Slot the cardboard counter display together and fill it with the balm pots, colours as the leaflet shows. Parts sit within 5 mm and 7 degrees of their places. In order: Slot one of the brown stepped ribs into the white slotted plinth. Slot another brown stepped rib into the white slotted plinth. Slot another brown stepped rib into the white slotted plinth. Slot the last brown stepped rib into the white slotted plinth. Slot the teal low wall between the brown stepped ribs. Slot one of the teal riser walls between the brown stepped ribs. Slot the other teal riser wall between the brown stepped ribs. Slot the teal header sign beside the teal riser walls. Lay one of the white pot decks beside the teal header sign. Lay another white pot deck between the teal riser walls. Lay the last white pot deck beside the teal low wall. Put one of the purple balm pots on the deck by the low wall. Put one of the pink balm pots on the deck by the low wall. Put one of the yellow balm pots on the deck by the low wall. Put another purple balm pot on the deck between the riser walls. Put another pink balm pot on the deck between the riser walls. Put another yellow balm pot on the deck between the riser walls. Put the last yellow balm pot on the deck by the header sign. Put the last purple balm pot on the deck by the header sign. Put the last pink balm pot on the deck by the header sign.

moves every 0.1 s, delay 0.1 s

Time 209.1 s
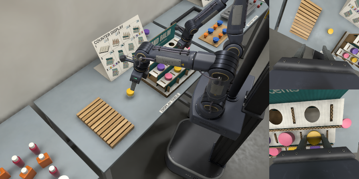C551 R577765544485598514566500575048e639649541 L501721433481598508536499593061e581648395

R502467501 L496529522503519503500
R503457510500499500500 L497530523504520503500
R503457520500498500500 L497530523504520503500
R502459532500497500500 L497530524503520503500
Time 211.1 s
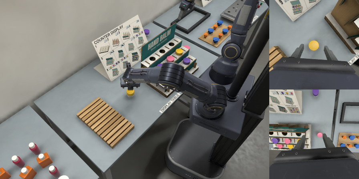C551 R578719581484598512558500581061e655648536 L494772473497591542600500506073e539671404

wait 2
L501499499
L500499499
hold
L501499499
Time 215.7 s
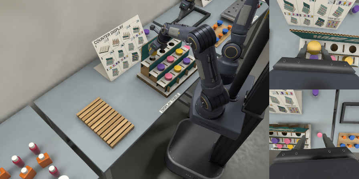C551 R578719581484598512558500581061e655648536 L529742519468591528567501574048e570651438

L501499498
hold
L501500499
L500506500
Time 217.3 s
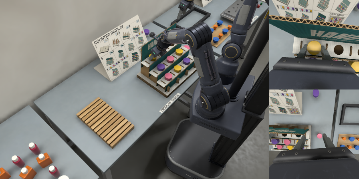C551 R574721585482598512556501583061e651648539 L529754519468590528566500575048e569653444

R467519531502492504500 L502470494
R465522532502492504500 L499464482499499499500
R466524531503492504500 L494468469499497498500
R466526530503493505500 L488477457498494497500
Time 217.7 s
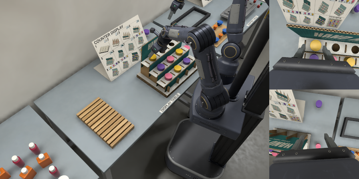C551 R560730598475596511546501589072e637653548 L528741513469591527565500576061e571649433

R467528530502493505500 L484483450498493497500
R469529529502493504500 L483487449498493497500
R470531527502493504500e475529528 L484487449498493496500
R470533526503493504500 L484486448497493496500
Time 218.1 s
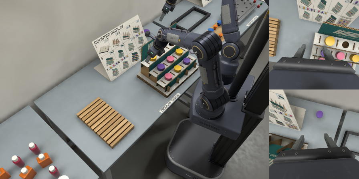C551 R546743610469595510536502593072e625664559 L522735492471593522557499582061e573647417

R472534526503493504500 L484486449497493497500
R473535525502494504500 L483487450498493497500
R474537525502494504500 L483487449498493496500
R474539524502494504500 L483486448498493496500
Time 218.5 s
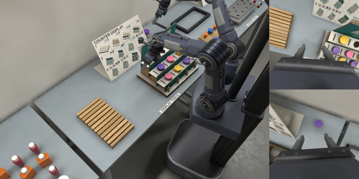C551 R534758621464593510528501596072e615679569 L515729472474595516549498587061e578647405

R475537522502495504500 L484486449497493497500
R479532519501496503500 L484486449497493497500
R484524514501496502500 L484487449498494497500
R491514508 L483486448498493497500
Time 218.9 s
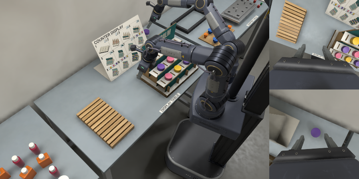C551 R525771629460591508521501598072e606696575 L508724451477597511540499592061e582647398

L484486449498493496500
R500498499501500501500 L487488458498494497500
L489491465498495498500
L495495481
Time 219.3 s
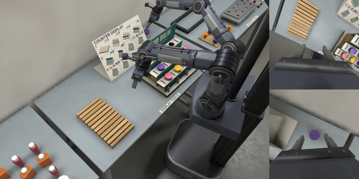C551 R524773630459591509520500598072e606697576 L502719433481598507532499595061e584647395

L498498493
hold
hold
hold
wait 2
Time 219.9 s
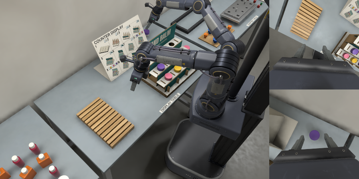C551 R524773630459591509520500598072e606697576 L502719431481598506532500595061e584647395

R501498498
hold
hold
hold
R499509500
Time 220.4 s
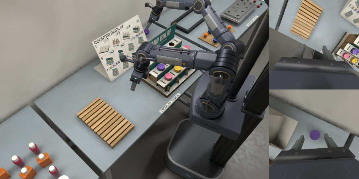C551 R524772630459591509520500598072e606697575 L502719431481598506532500595061e584647395

R497520501
R497527501
R498525500
R499522500
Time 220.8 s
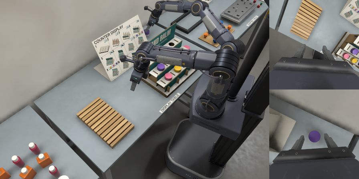C551 R523783630459591508520500598072e604703577 L502719431481598506532500595061e584647395

R500518500500500500460
R500511500500500500460
R500504499500500500460
hold
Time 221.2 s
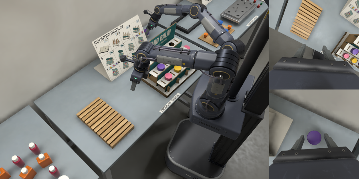C551 R522788630459591508520500598072e603707577 L502719431481598506532500595061e584647395

R501499499
R501499499500500501460
R501499499500500501460
R501499499500500500490
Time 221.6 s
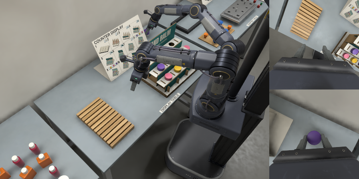C551 R522788630458590508520500598048e603707577 L502719431481598506532500595061e584647395

R501499499500500500490
R501499499500500500490
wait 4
R501486499
R502473499
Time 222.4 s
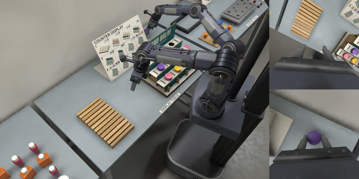C551 R522787630458591508520500598048e603706577 L502719431481598506532500595061e584647395

R507461496
R516462491500501500500
R529469484500502500500
R541481478500503500500
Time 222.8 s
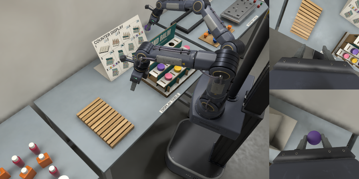C551 R527773628458590509521500598048e610691575 L502719431481598506532500595061e584647395

R549489474500503500500
R549491473499503499500
R549490471499503499500
R547488471499503500500
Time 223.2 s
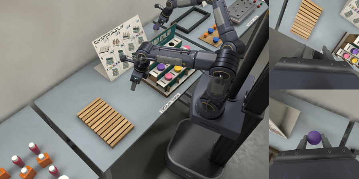C551 R546768618459591511526500597048e626673570 L502719431481598506532500595061e584647395

R545485470500504500500
R544483468500506500500
R541480467500506500500
R540478466499506499500
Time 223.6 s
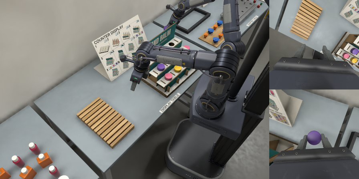C551 R565762605459590514533500595048e640659558 L502719431481598506532500595061e583647396

R537476467499506499500
R537475466500507500500
R537474466500507500500
R535474465499506500500
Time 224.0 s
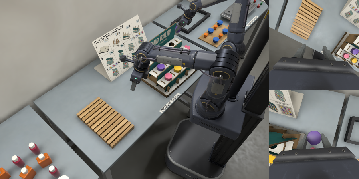C551 R580753592461590518541500591048e653650541 L502719431481598506532500595061e583647396

R531474462499507499500
R523475458500508499500
R506478455500508500500
R489484455500507500500
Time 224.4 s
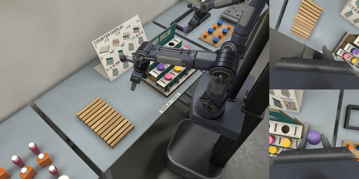C551 R591742576463590522551500586048e668647524 L502719431481598506532500595061e583647396

R473490458499506500500
R462494463499505500500
R456498466499505500500
R455499468500505500500
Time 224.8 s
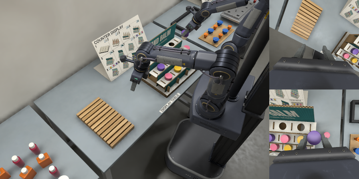C551 R579739559466591524558500582048e664647529 L502719431481598506532500595061e583647396

R455499468500504501500
R455499467500504501500
R455499468500505501500e450512532
R457500470500505501500e448513526
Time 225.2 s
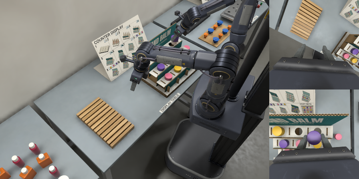C551 R561739545468591527563499578048e646650543 L501719431481598506532500595061e583647396

R464507478499504501500
R473513487
R486510496500501500500
L502499500
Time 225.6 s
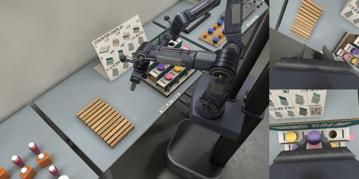C551 R547742537469591528566500575048e630655549 L501719431481598506532500595061e584647396

R501499500
hold
R501501500
R501507500
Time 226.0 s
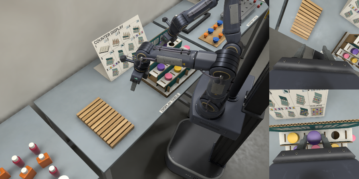C551 R546743537469591528567500575048e629655549 L502719431481598506532500595061e584647395

R501513500500500501500
R501517500
R501518500
R502518500
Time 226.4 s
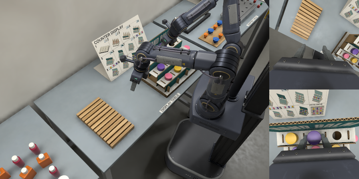C551 R546748538468590528567500574048e626656550 L502719431481598506532500595061e584647396

R501516500
R501509500
hold
hold
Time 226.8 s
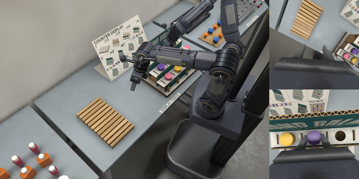C551 R546754538468590528567500575048e623658550 L502719431481598506532500595061e584647396

hold
hold
R502500500
R502500501
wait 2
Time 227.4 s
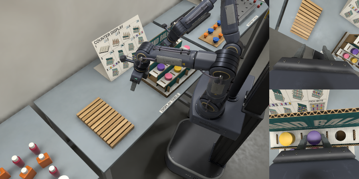C551 R546754538468590528567500575048e624658550 L502719431481598506532500595061e584647396

hold
R501499500500500500513
hold
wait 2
R501500499
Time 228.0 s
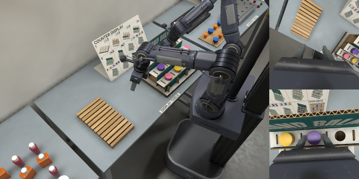C551 R546754538468591528567500575061e624658550 L502719431481598506532500595061e584647396

hold
R502491499
R504475498
R514465500501501501500
R529467503503504502500
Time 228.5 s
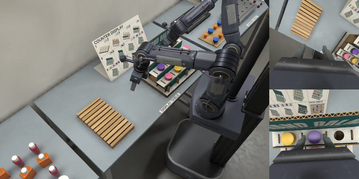C551 R547748537468590528567501574061e630655548 L501719431481598506532500595061e584647395

R543474508504507503500
R552482513504509504500
R554489518504509503511
R555492524504509503500
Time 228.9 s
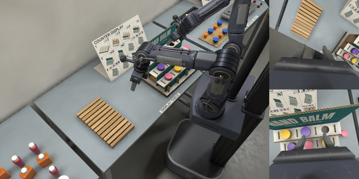C551 R565738541467587536574500568061e653648538 L502719431481598506532500595061e583647396

R553496529504508503500
R549501534504507503500
R542511537503506502500
R535524537502505501500
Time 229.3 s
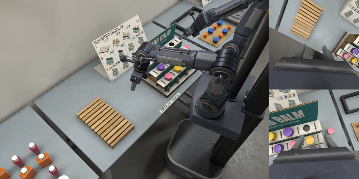C551 R586738555467583544581500559072e672648523 L502719431481598506532500595061e583647396

R526534533
R517539528501502500500
R511540524
R509541521
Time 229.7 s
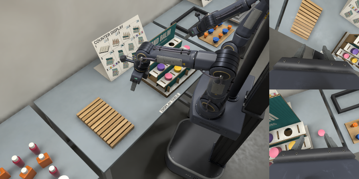C551 R595752568468582547583500556072e664647528 L502719431481598506532500595061e583647396

R509540521
R507537519501501501500e475515546
R506534517e481520547
R504525512
